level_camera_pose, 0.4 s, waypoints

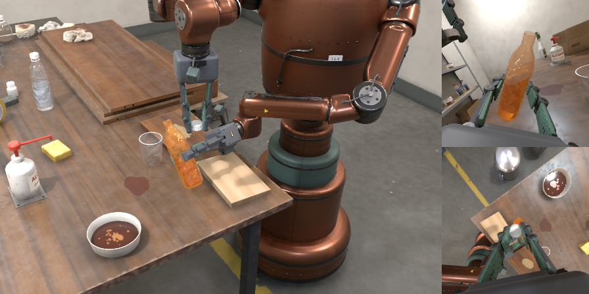R -50 588 984, 0 100 0, -97 0 -24, 28. L -94 748 1068, -73 0 -68, -55 60 59, 55. Camera 857, 1 56 83, 100 -2 0
R488647496500600500403500476028 L477687517427500432445560559055

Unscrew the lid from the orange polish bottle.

R488647496500600500403500476019 L474687522427500432454573550045
